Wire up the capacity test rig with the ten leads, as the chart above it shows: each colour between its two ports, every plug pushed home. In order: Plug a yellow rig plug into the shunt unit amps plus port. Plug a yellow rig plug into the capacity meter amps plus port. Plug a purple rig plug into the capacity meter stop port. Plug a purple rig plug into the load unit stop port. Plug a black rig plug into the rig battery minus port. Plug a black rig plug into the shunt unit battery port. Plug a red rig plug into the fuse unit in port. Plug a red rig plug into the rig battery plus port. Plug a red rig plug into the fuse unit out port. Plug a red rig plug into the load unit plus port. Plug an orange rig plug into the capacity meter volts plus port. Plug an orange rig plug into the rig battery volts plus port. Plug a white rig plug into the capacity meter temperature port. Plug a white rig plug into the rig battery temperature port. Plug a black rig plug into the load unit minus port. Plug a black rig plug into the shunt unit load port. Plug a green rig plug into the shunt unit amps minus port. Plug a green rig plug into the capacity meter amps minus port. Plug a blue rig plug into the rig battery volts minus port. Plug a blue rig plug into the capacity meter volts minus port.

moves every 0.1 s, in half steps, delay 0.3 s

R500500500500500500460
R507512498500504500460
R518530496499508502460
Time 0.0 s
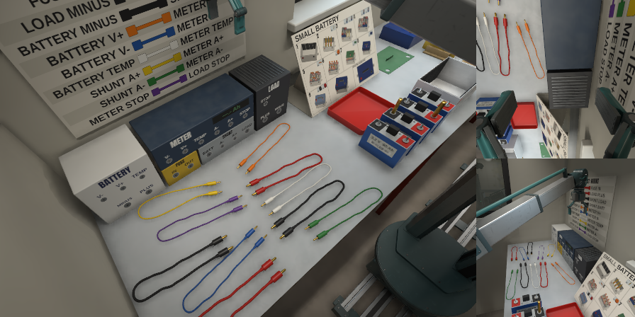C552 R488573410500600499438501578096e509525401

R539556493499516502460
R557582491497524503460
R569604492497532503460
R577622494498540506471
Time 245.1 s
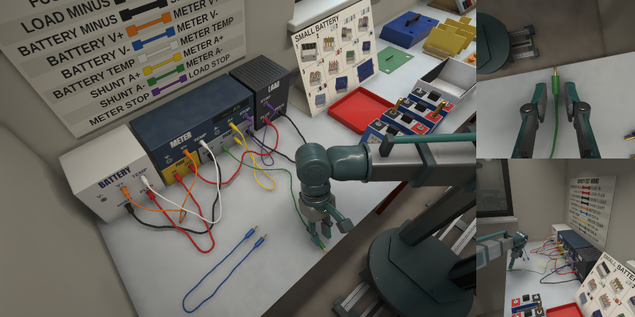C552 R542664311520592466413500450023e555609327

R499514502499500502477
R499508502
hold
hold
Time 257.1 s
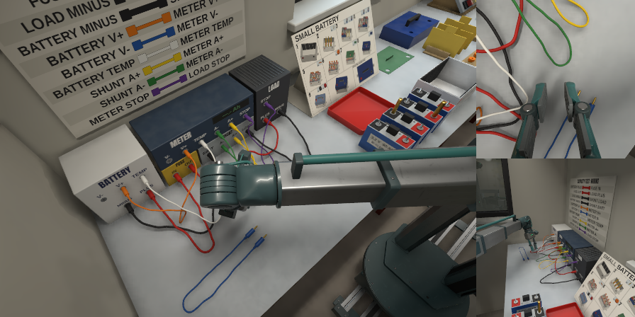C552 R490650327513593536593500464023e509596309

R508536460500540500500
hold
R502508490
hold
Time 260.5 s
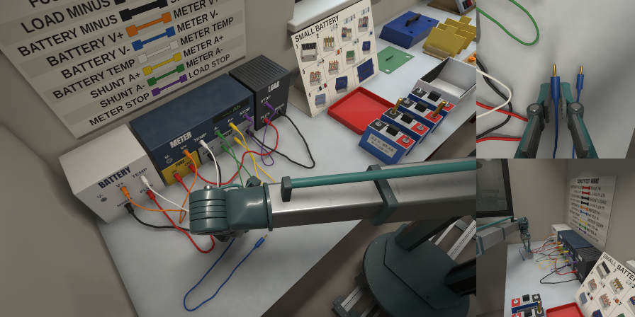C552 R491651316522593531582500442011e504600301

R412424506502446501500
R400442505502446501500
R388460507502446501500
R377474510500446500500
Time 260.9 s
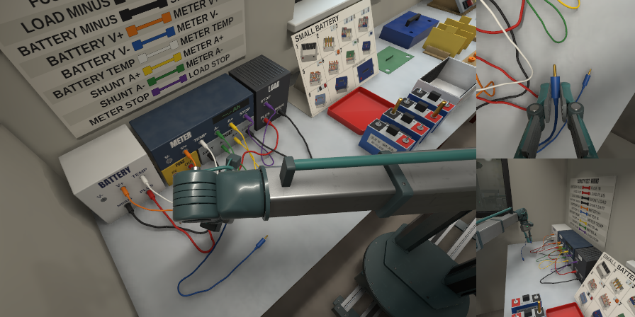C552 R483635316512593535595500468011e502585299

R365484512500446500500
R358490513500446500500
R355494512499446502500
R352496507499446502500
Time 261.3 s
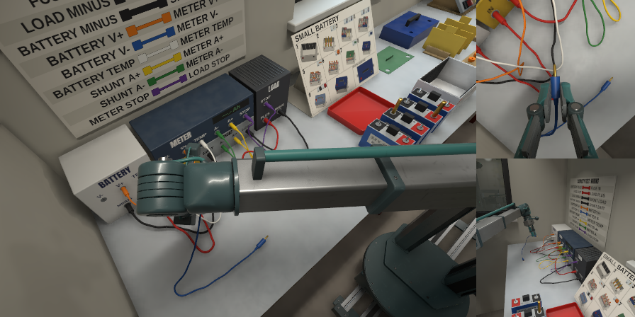C552 R466628317502593538600500495011e492578298

R353498505499446502500
R357498504499444502500
R361502506500446500500
R367506508502448501500
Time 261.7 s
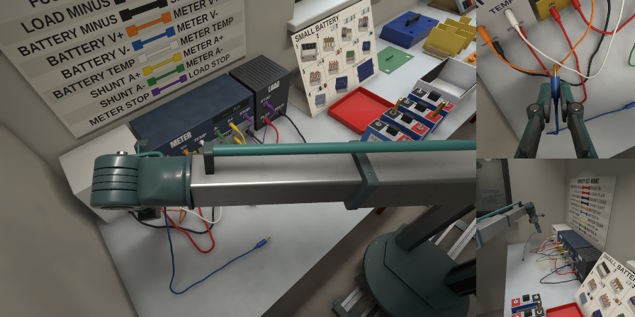C552 R444627319491593537597500524011e476577300

R376518507501452503500
R386532507499460502500
R408556506499472502500
R429576508
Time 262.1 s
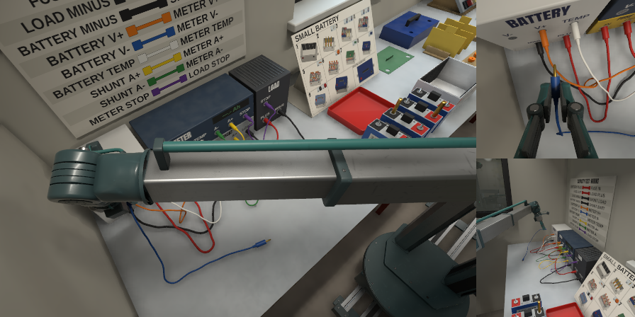C552 R423627320482593533587499550011e460577303

R453582506
R469572503
R484548503
hold
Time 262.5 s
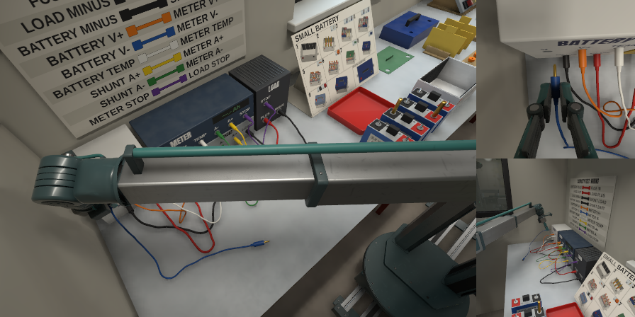C552 R409636321477593530578500562011e448583306

hold
hold
hold
hold
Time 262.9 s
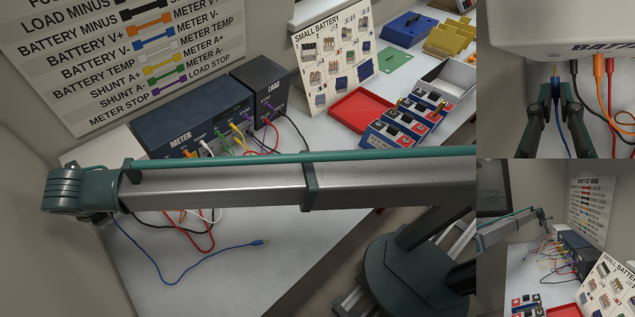C552 R406643321476593530578500562011e445591306

hold
R497498501
R495496502
R492494505
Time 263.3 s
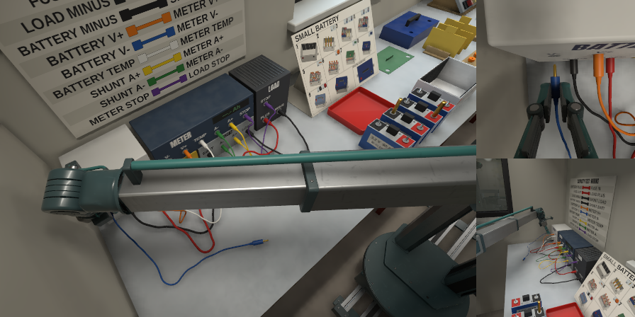C552 R406644321476593529578500562011e445591306

R492494510
R491496512
R491498514
R491498514
R492500516
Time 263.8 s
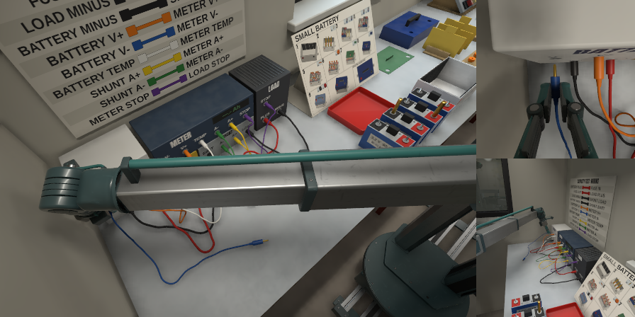C552 R405643322476593529578500562011e444591307

R491500518
R490500520
R487498523
R490498522
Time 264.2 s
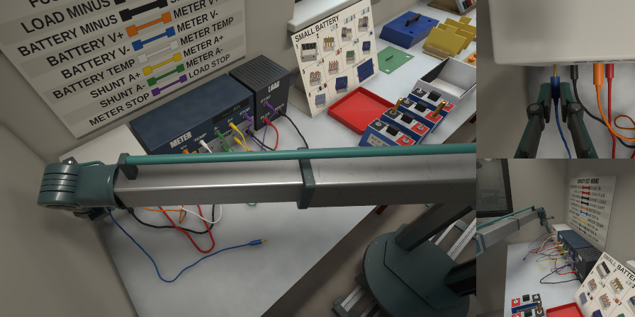C552 R404643323476593529578500562011e443590308

R492498521
R492498522
R490498526
R488498527
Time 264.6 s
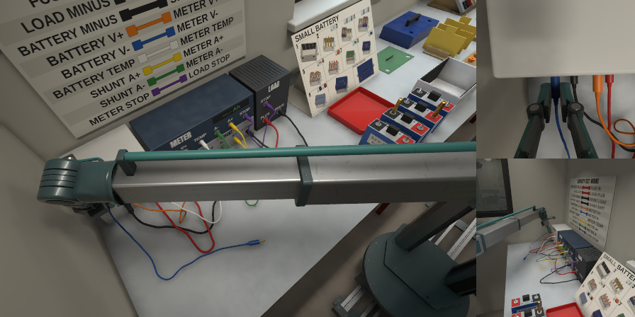C552 R403643325476593529578500563011e441590311

R489498530
R489498530
R499500502500500500500
hold
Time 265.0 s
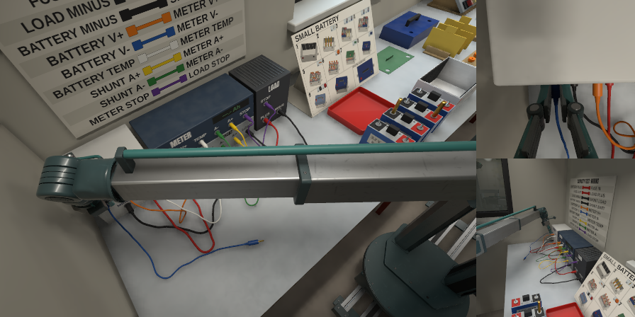C552 R402643327476593528578501563011e441590312

hold
hold
hold
hold
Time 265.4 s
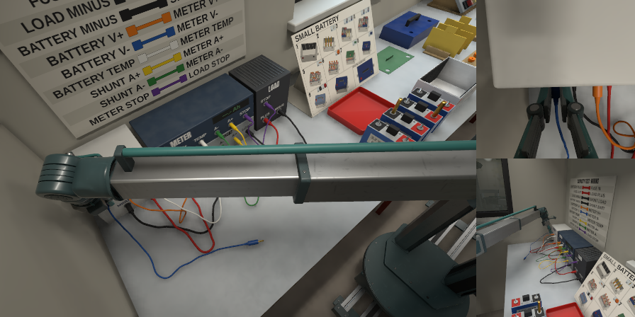C552 R402643327477593527578501563011e440590312

R500500500500500500500
R500500500
hold
hold
R500500500500500500515
R500500500500500500512
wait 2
R500498500
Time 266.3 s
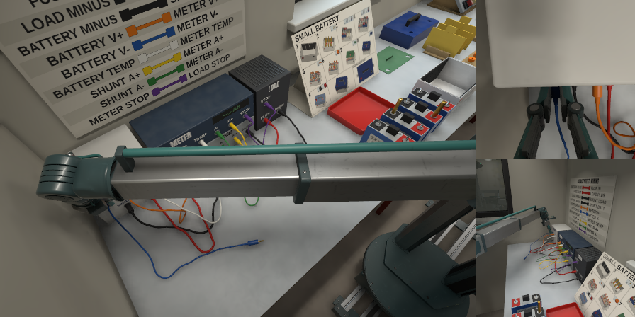C552 R402643327477593527578501563011e441590312

R505482493
R512460485500502500500
R533450480501518498500
R560456482501540498503
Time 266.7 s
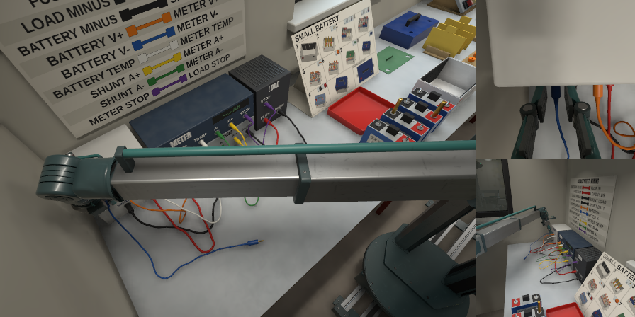C552 R402643326476593527578501563023e441590312

R585474483501560498500
R602492485501572498500
R614504481501576498500
R622512477501578498500
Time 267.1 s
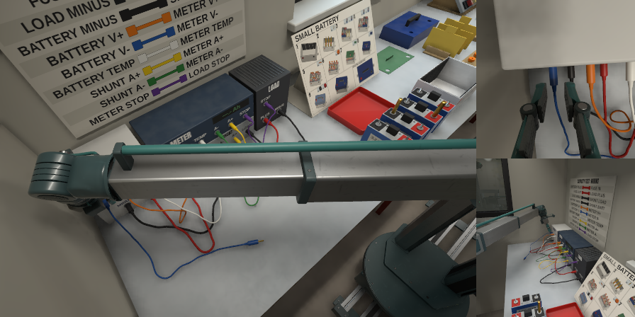C552 R406637324479593529582501558024e443585309

R624518476501578498500
R624522476501578498500
R624522478501578498500
R624520478501578496500
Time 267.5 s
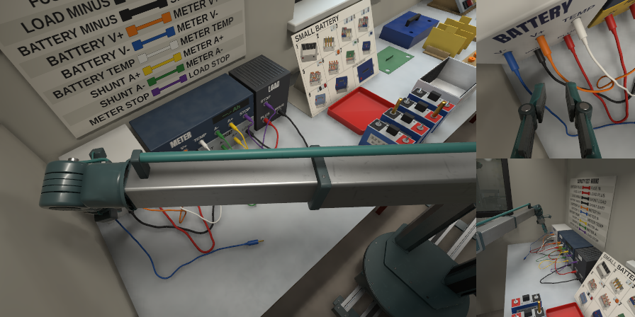C552 R422636321492593535597500523026e452584304

R626522477501578496500
R629524475501578498500
R634526478501578498500
R639524482501578498500
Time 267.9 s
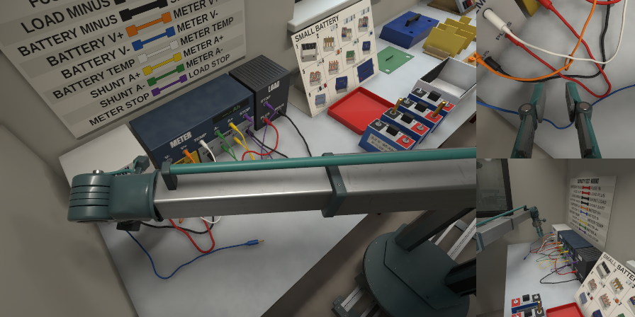C552 R440640318507593535598499482026e462587300

R640522480501578498500
R639522477501578496500
R633518475501578496500
R625516474501576496500
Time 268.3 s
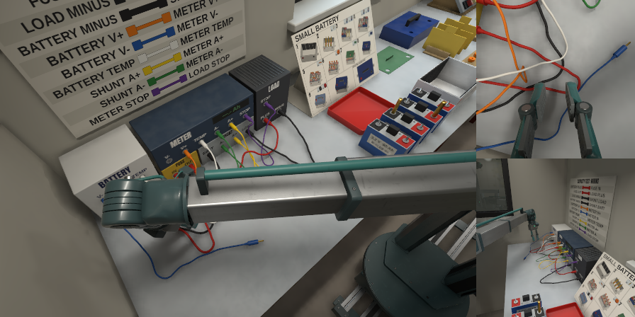C552 R460643315521593530583499444026e474591300

R610510479501570498500
R596506483501562498500
R568502489499544497500
R539502493499526497500
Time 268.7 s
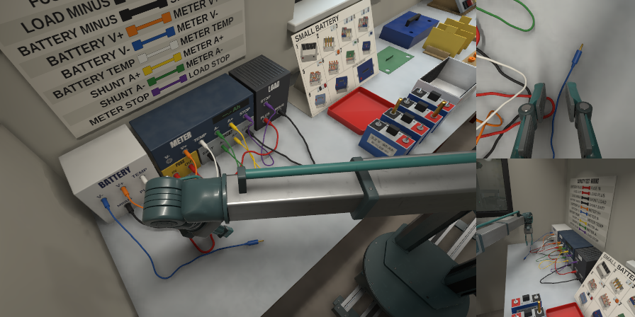C552 R481646312532593519554499416026e489594302

hold
hold
R502500501
hold
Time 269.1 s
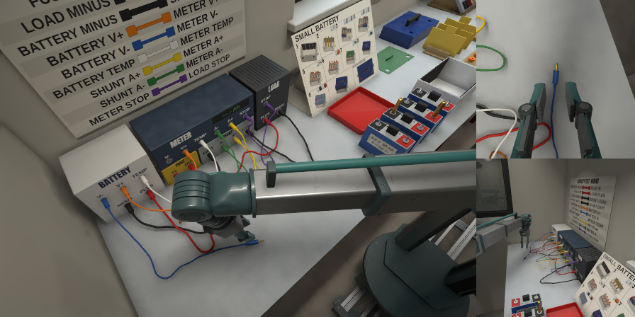C552 R494647310537592510530498405026e499595305

hold
hold
R502522501502500501500
R504544501
R504568501502498501500
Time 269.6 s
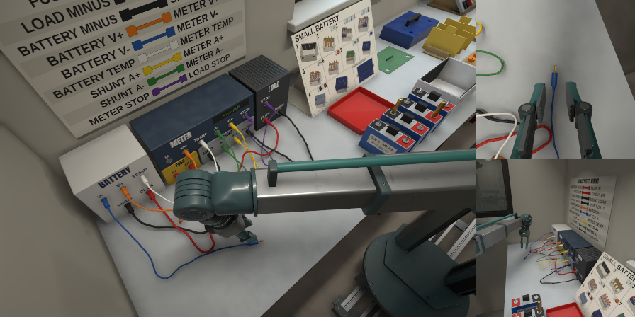C552 R494647310538592509528498404026e499595305

R502580501
R501578503
R499572502
R499560502
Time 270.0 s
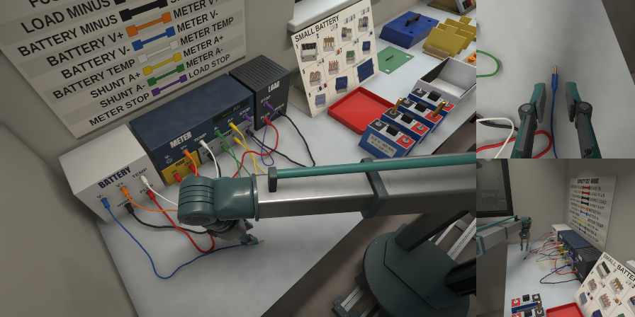C552 R495654310537592510528499404026e499599305

R499552502
R500540500
R502528501
R502518501
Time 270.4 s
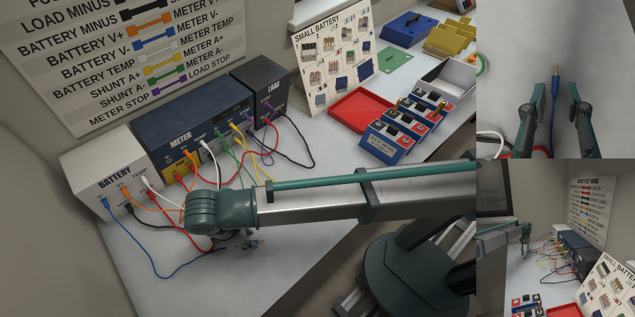C552 R495665310537592510529499404026e499609305

R502510501499500502474
R500506500
hold
hold
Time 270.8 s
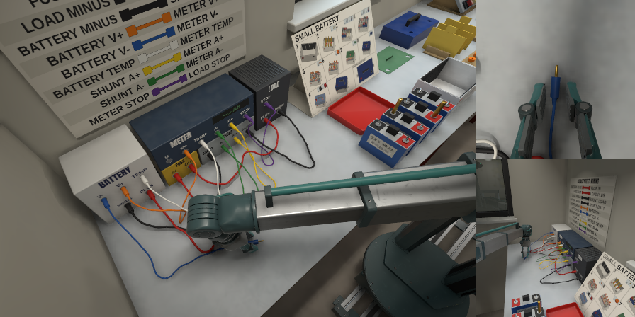C552 R495669310537592510529499404026e499614305

hold
hold
R500498500
R499486502
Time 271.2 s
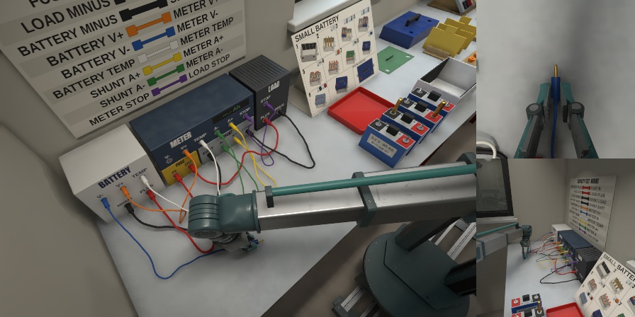C552 R495669310537593510529499404011e500614305

R497470501500496500500
R494446504500482500500
R490426509500464500500
R486406514500446500500
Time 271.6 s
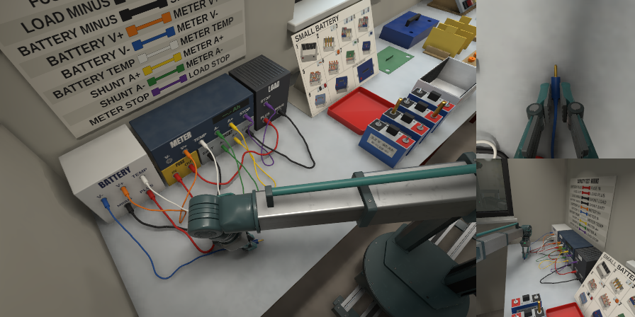C552 R495669310537593510529499404011e500614305

R484394520500434500500
R481392523502428501500
R473396526502426501500
R462410533502428501500
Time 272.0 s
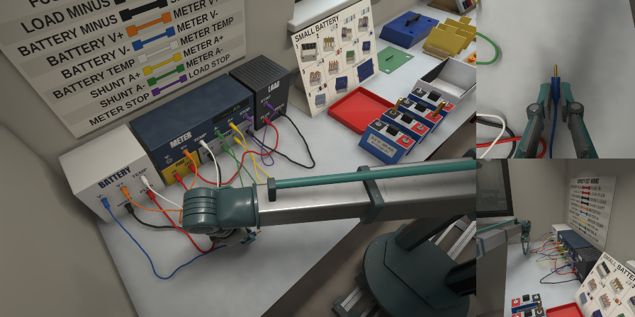C552 R493658311534593516546499411011e500605304

R450428541500428500500
R440450552500430500500
R430468561500430500500
R421482569500430500500
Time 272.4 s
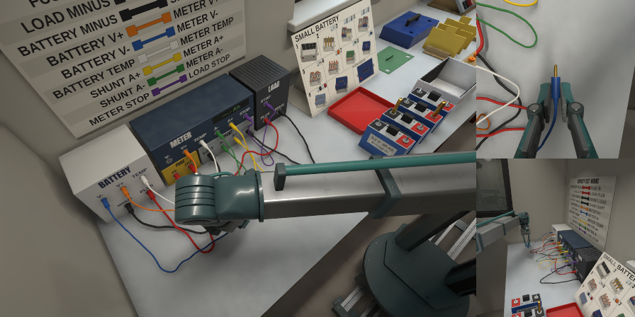C552 R489642315525593528576499435011e501591301

R415492573500430500500
R412496576501430503500
R412496576501428503500
R412492576501428503500
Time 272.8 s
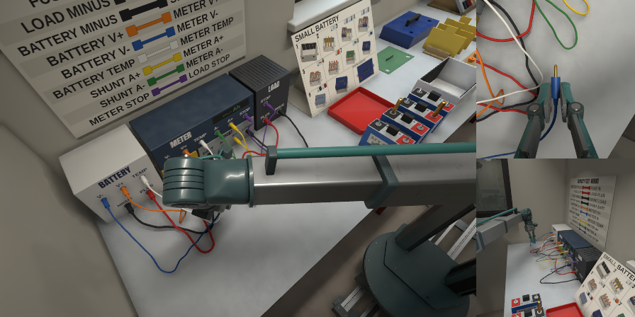C552 R478637324513593535594499466011e497586305

R414488575499428502500
R413480572500428500500
R415472568499428502500
R415468567501430503500
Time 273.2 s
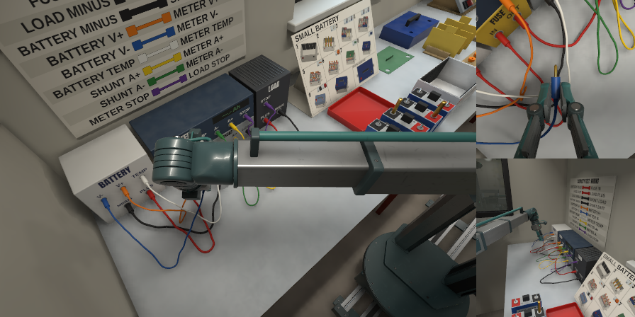C552 R465636335499593537600500503011e492585313

R421476562501432503500
R436512551501440503500
R454550536500450500500
R472572524500466500500
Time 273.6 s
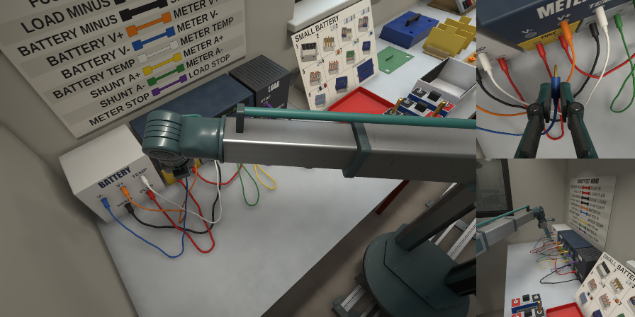C552 R453632346485593534592500539011e487582324

R484570513
R493548508
hold
R499510502
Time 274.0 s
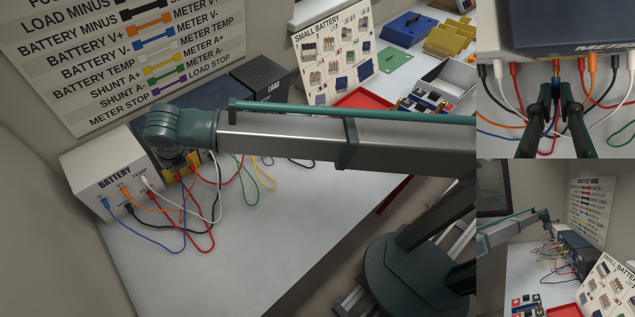C552 R446639351477593529579500561011e483585333

hold
hold
hold
hold
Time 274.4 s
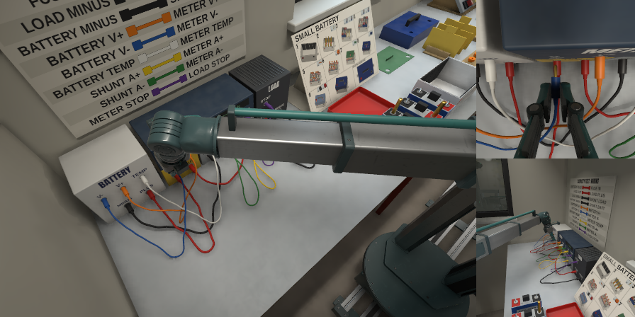C552 R445643352476593529578500563011e483591334

R499500504
R497500507
R495500513
R494500515
R492500516
R491500514
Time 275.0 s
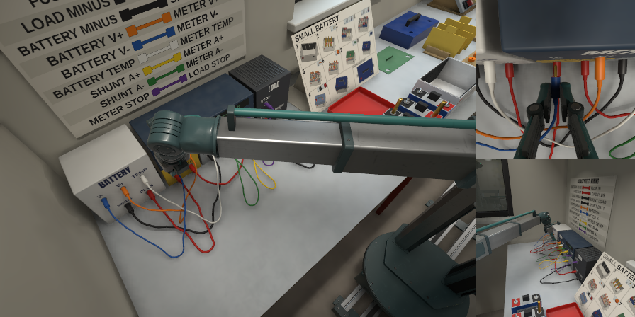C552 R445643352477593529578500563011e483591334

R491500514
R490502515
R489502517
R490502515
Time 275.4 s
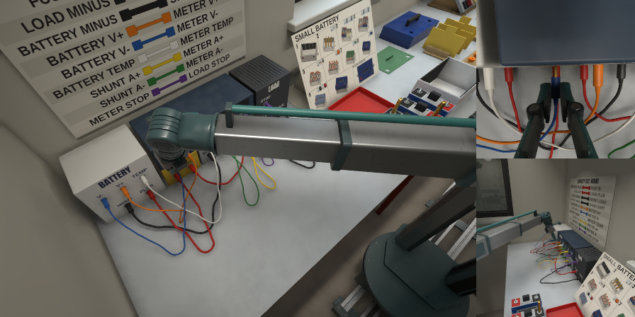C552 R444643354477593528578500563011e482591336

R490502515
R490502515
R489502519
R488502521
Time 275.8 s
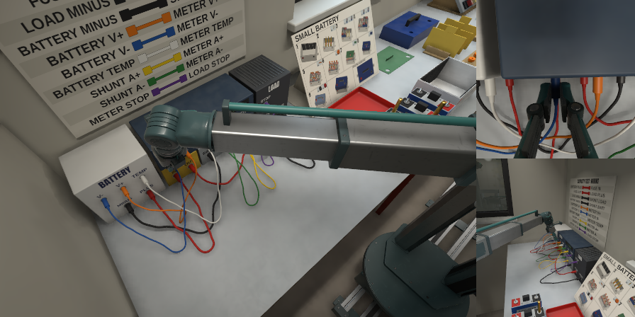C552 R443643356477593528578500563011e481591338

R490502520
R490502522
R487502523
R499502502500500500500
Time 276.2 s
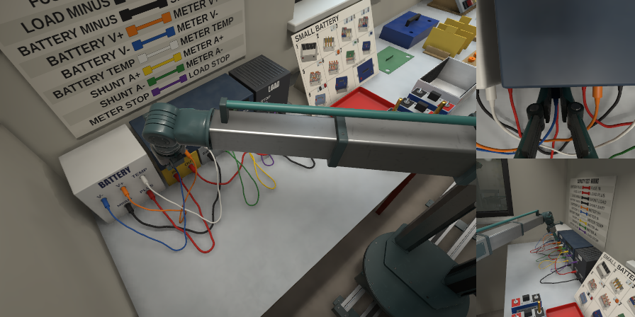C552 R442643357477593528578500563011e479591339

hold
hold
R499502504
hold
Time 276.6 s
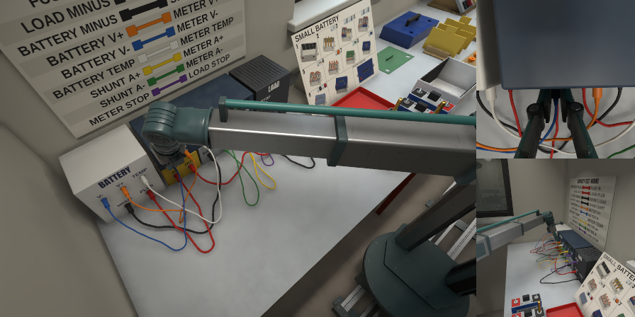C552 R442643357477594527577501563011e479590340

hold
R500500500500500500500
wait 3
R500500500500500500514
R500500500500500500511
hold
hold
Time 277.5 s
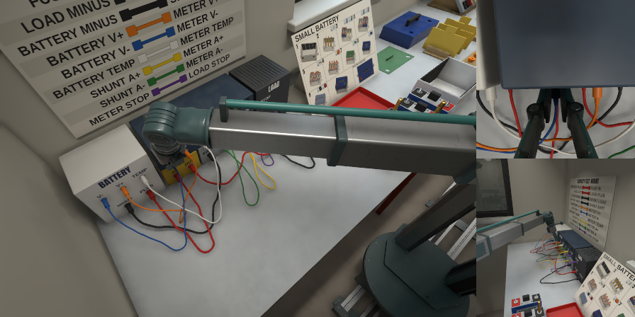C552 R442643357477594527577501563011e479590339

hold
R504484495
R509462488500500500540
R522440470500500500540
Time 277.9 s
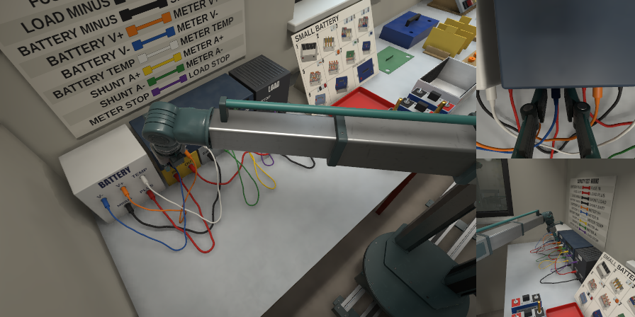C552 R442643357477594527577501563022e479590339

R539428446502500501540
R558424424502500501540
R574428406502500501540
R582432400500500500540
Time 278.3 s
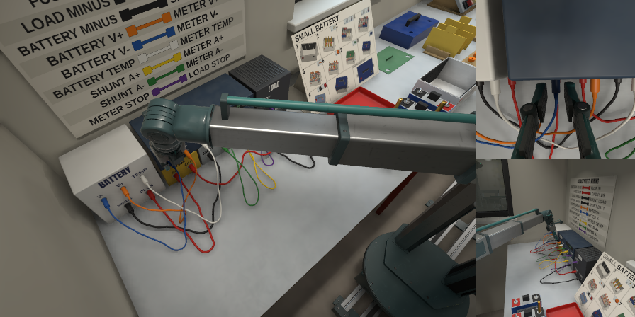C552 R443639356477594527577501563026e481587338

R587440398500500500533
R579448408
R566458420
R546470445
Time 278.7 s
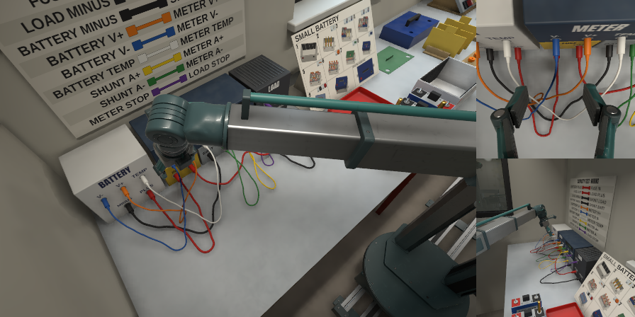C552 R452628343477593528577501563077e490577326

hold
hold
hold
hold
